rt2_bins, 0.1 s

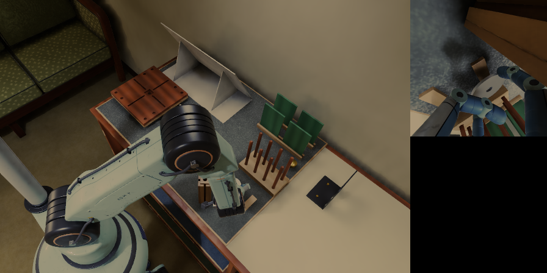R 427 -138 860, 42 30 -85, 69 51 52, 60, tips 0 28 102, 37 20 148, -38 20 148. Base. Camera 52 -391 1876, 39 40 -83, 72 -69 0

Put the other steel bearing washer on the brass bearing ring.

0 129 124 140 128 128 128 174 128 128 128 128 128 128 128 128 128 128 128 128
